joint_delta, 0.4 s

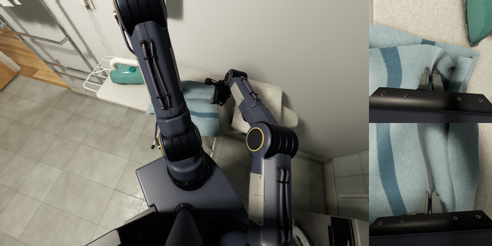R joints -56 93 6 33 -2 61 -85, 346 402 912, -13 28 -95, 60 79 15, 5. L joints 78 17 4 118 -19 17 84, 156 562 912, 5 15 -99, 60 78 15, 6. Torso joints 588. Camera 0 59 1584, 20 39 -90, 89 -46 0

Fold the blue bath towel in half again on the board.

R501495500510500489502495 L501503503494500503495501
